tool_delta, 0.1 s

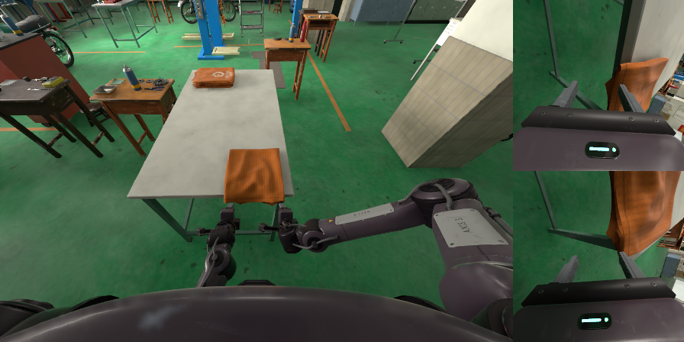R 106 692 305, 0 72 69, 1 -69 72, 76. L -107 692 305, 0 73 69, 0 -69 73, 76. Base. Head 0 52. Camera 693, 0 79 62, 100 0 0

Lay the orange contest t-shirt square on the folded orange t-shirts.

R503501506491501499504 L502500506491501499504 B500500500
